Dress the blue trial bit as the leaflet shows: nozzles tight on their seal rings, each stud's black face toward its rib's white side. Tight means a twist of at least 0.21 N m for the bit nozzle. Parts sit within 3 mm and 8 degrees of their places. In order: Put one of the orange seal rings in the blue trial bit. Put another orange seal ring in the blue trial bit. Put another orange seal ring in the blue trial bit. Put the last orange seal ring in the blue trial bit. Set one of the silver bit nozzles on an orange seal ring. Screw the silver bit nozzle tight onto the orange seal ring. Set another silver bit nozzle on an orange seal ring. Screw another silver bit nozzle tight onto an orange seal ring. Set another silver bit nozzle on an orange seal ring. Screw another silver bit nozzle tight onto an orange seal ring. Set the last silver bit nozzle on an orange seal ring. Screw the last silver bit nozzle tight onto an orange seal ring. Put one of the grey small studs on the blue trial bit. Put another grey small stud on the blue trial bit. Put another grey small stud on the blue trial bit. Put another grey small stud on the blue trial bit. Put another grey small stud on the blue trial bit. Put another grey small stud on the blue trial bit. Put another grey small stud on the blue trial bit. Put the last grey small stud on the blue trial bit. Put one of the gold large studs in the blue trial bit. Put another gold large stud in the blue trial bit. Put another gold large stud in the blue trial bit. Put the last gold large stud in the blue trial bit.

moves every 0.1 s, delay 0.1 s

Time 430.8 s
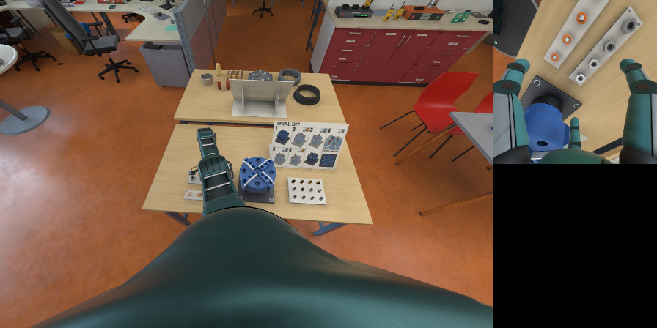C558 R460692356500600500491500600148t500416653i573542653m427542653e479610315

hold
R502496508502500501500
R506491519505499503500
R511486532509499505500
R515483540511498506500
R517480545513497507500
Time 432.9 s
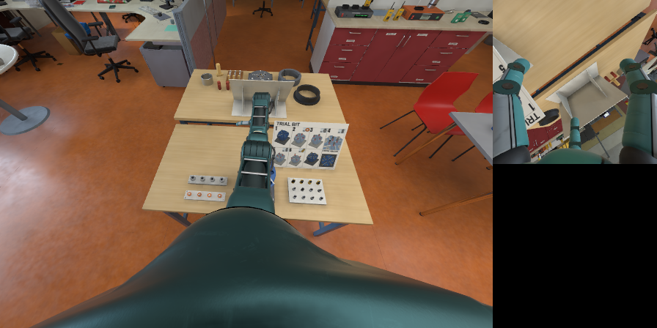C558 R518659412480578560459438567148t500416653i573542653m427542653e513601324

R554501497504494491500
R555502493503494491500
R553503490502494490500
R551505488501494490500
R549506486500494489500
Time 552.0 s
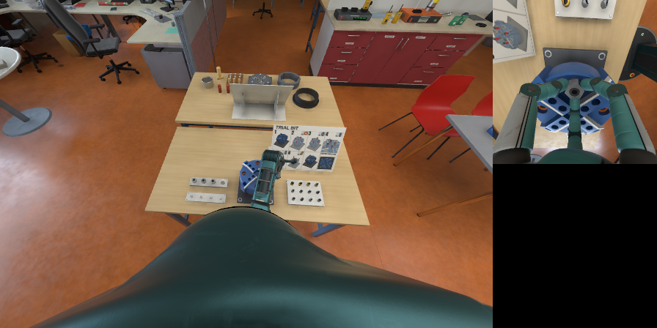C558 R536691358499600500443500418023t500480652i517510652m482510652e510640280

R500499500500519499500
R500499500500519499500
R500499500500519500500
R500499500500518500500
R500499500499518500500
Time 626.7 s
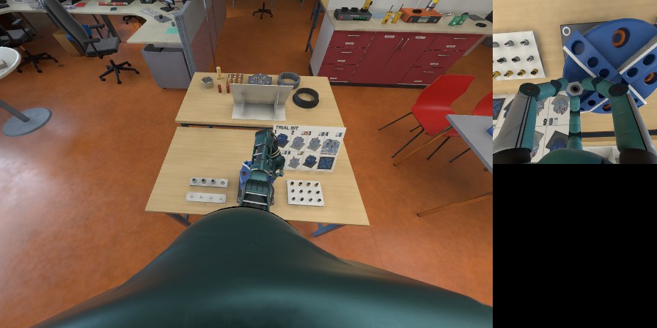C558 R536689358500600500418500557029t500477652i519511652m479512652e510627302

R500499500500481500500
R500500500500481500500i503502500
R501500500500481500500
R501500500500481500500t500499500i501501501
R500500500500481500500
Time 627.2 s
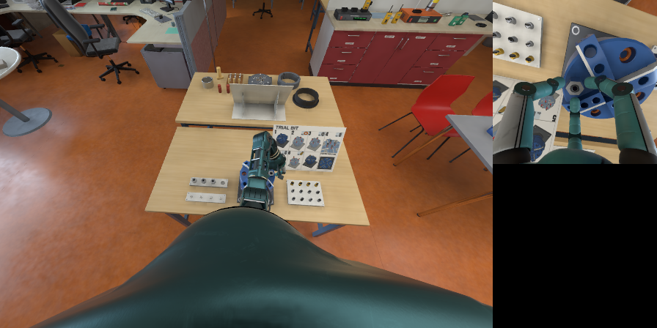C558 R536689358500600500404500527037t500473652i523514652m477513652e509632297

R499500500500481500500
R500500501501482499500
R500500501501482500500
R500500500500481500500
R500500499500481500500
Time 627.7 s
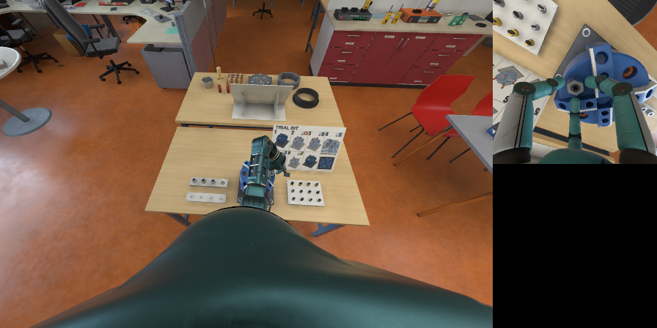C558 R536688358500600500400500498038t500472652i524514653m477513652e508635292

R500500500500481500500
R500500500500481500500
R500500500501481500500
R500500499501481500500
R500500499500481500500
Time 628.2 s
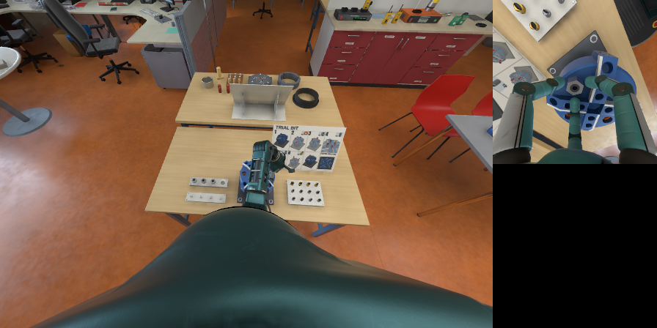C558 R536688358500600500407500464038t500472652i524514653m477513652e508637287

R500500500500482500500
R500500500500482500500
R499500500500481500500
R499500500500481500500
R500502500500482501500
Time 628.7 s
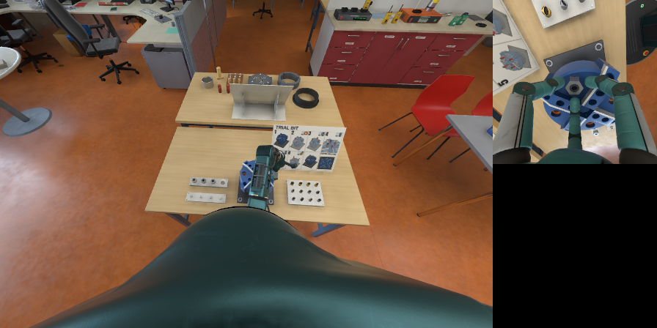C558 R536688358500600500426500433038t500472652i524514653m477513652e509640282

R500503500501485501500
R500504500501488500500
R500505500500492500500
R501504500500494500500
R500503500
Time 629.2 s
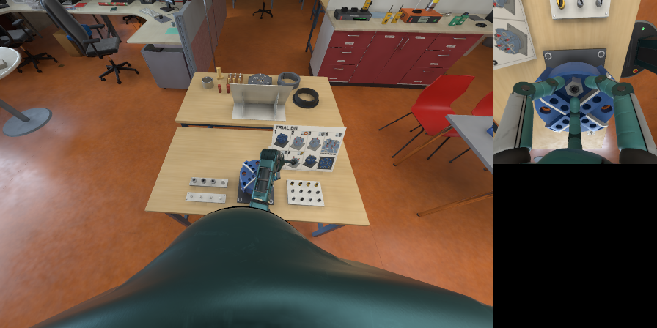C558 R536690358500600500443500418038t500472652i524514653m477513652e509640280

R500501500500498500500
hold
hold
hold
Rt500504500i495497500m504498500
hold
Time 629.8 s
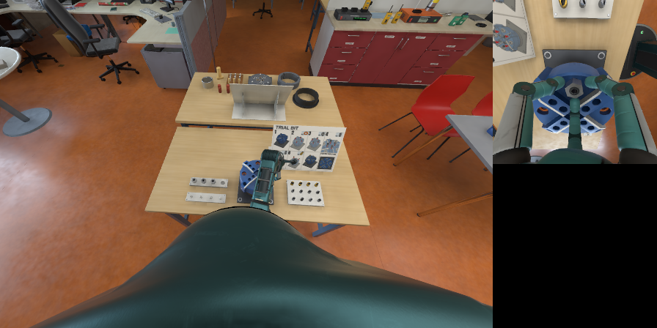C558 R536691358500600500445500417036t500473652i523513653m477513652e510641280

Rt500504500i495497500m504498500
Rt500504500i495497500m504497500
Rt500504500i495497500m500500499
Rt500501500i498499499m502499499
R500501500t500505497i491495495m509495496
Rt500510495i486492492m516491493
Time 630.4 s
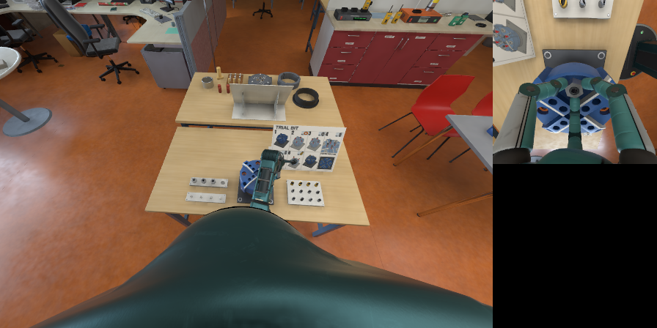C558 R536691358500600500445500417027t500478652i518510653m480512652e510641280

hold
hold
R500499500500504500500
R500499500500508500500
R500499500500513500500
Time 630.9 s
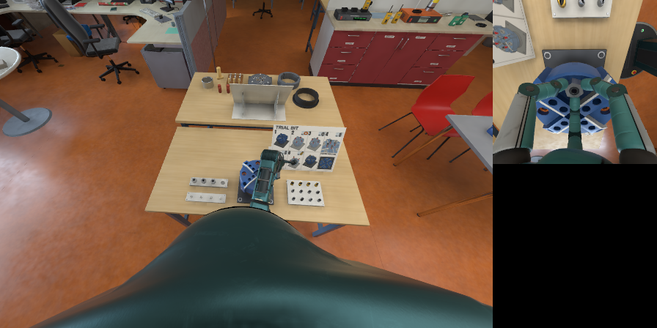C558 R536691358500600500441500420025t500479652i517510652m482511652e509640280

R501500500500517500500
R501500501500519500500
R501500501500519499500
R501500501500519499500t500511495i485492492m515491492
R501499500500519500500t500510496i486492493m514492493
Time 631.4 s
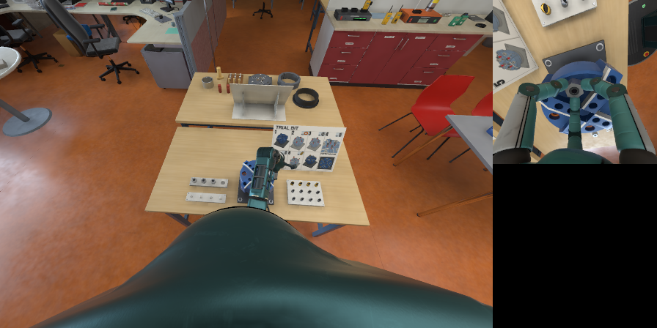C558 R536691358500600500418500442024t500479651i517510652m482511652e509639283

R501499500500520500500t500511496i484491492m516491492
R501499501500520500500t500512495i483490491m518489491
R501499501500519500500t500513494i482490490m519489490
R501499500500519500500m518489490
R502499500500519500500m518489490
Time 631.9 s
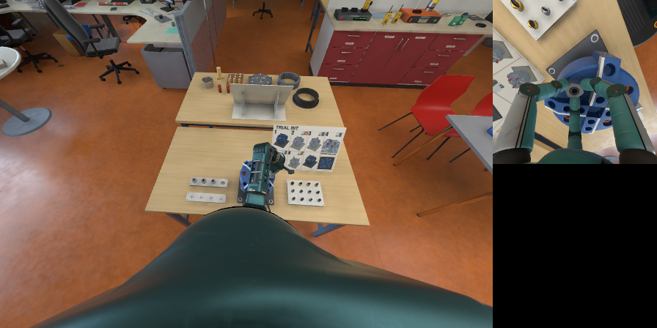C558 R536691358500600500404500473024t500480651i517510652m482510652e508637288

R502499500500519500500
R501499500500519500500
R501499500499519500500
R502499500499520500500
R502499500500520500500
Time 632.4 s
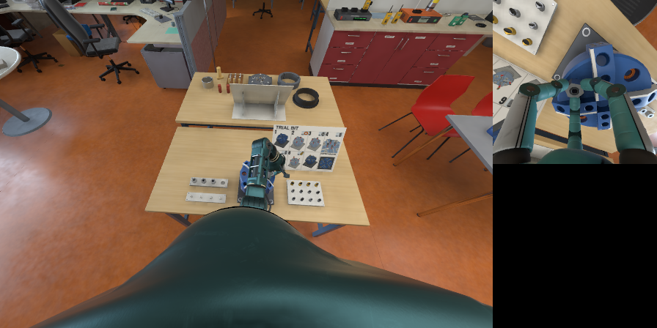C558 R536691358500600500400500507024t500480651i517510652m482510652e509634294

R501499499500519500500
R502499499500519500500
R502499500499519500500
R501499500500520500500
R501499500500520500500
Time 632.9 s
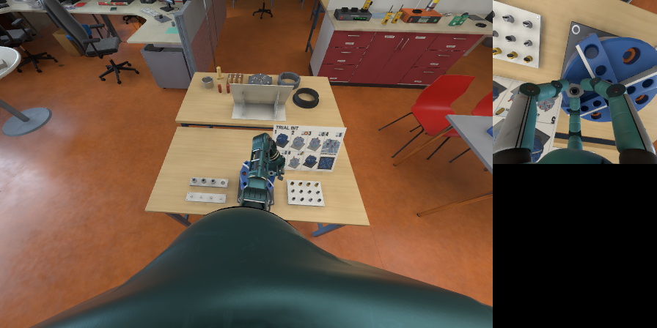C558 R536691358500600500407500536024t500480651i517510652m482510652e509630298

R501500500500519500500
R501500500499516500500
R501500499500513500500
R502500499500509500500
R502500499500506501500
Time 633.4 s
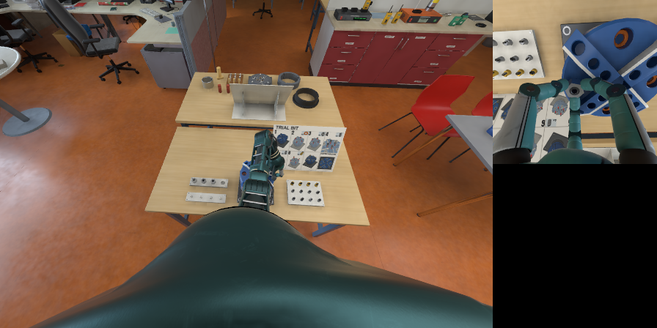C558 R536691358500600500421500561023t500480651i517510652m482510652e511626304

hold
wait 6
R502499499t500510496i485492492m515491492
R502497499t500504499i494497498m506497498
R502494499500498500500t500499500i501500500m499500500
R502491499500494500500
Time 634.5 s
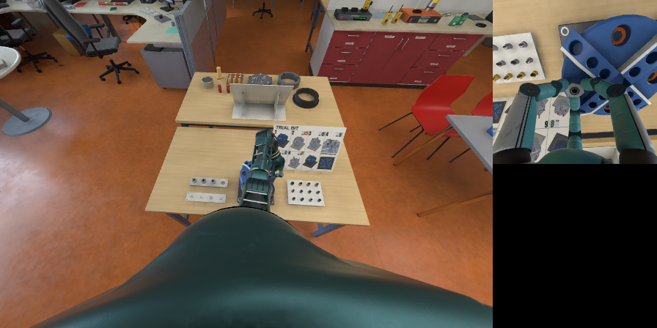C558 R536691358500600500423500564025t500479652i518510653m481511653e511626304

R501492499500488500500t500498500i500500499m499501500
R499497499500484500500t500497500i500500499m498501500
R498500499500481500500t500495500i505503500m495503500
R498500500500480500500
R499501500500480500500t500497501
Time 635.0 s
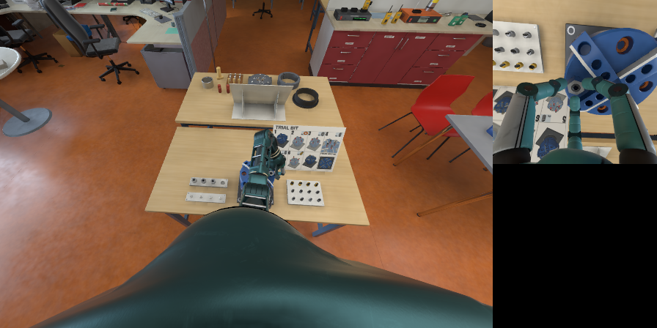C558 R536688358500600500411500547031t500476652i520512652m479512652e510629301

R500501500500480500500t500498501
R501501500500479500500
R500500500500480500500
R500500500500480500500
R500500500500480500500
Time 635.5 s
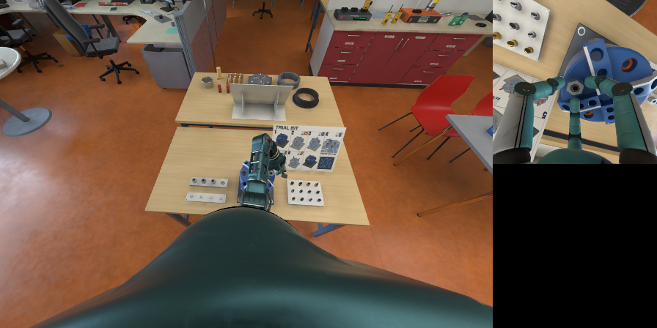C558 R536688358500600500401500512038t500473652i524514653m476514652e508633295

R500500500500480500500
R500500500501480500500
R501500500501480500500
R500500500500480500500
R500500500500480500500
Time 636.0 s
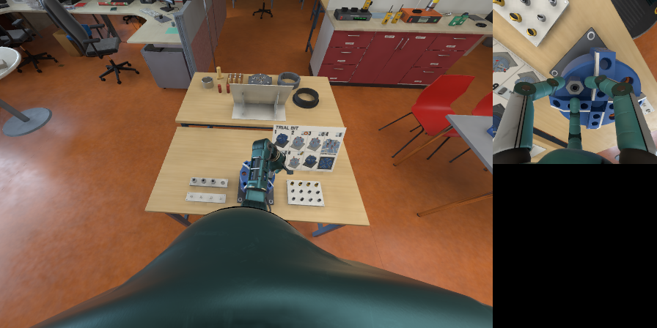C558 R536688358500600500403500477038t500473652i524514653m476514652e508637289

R500500500500480500500
R500501500501480500500
R500500500501480500500
R500500499500480500500
R500499500500480500500
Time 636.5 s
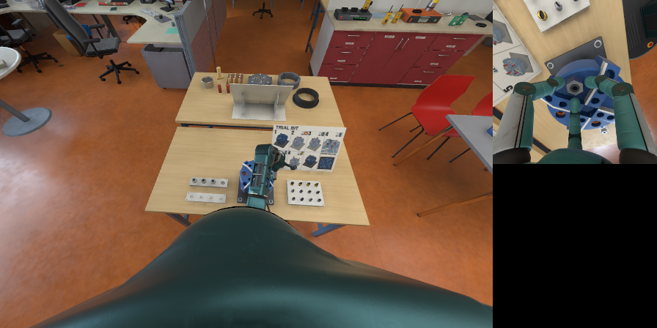C558 R536688358500600500419500441038t500473652i524514653m476514652e509639283

R500500501500480500500
R500501501500480500500
R500502500500482500500
R500504499501484501500
R500505499501488501500
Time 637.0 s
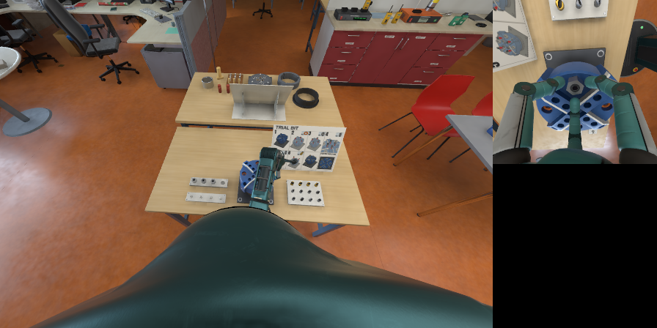C558 R536689358500600499442500419038t500473652i524514653m476514652e509640281

R499504500500492500500
R499503500500496500500
R500503500500497500500
hold
hold
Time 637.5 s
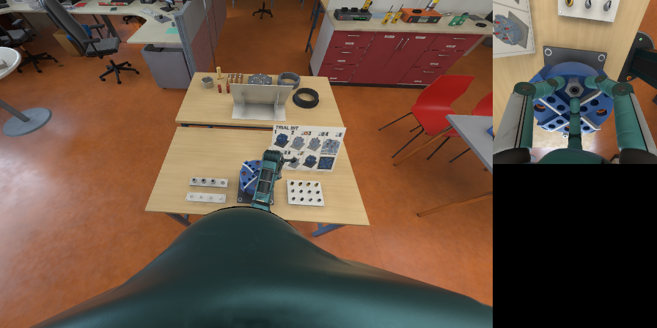C558 R536691358500600500454500411038t500473652i524514653m476514652e510641279

hold
Rt500505500i495497500m504498500
hold
Rt500505500i495497500m504498500
Rt500505500i495497500m504498500
Rt500505500i495497500m504498500
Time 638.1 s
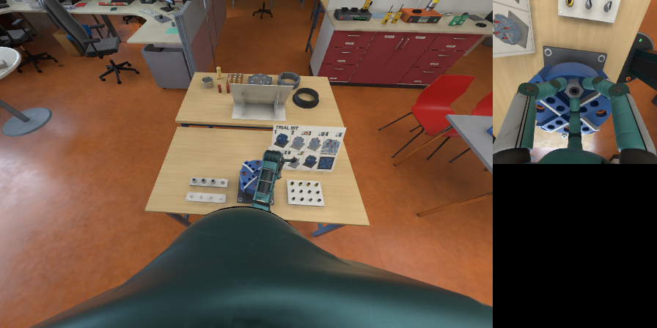C558 R536691358500600500454500411029t500477652i519511653m480512652e510641279

Rt500500499i495497500m504498500
Rt500504498i495497497m505497498
Rt500510495i488493493m512493494
Rt500516493i482490489m518490490
Rt500516493i481489489m518489489
hold
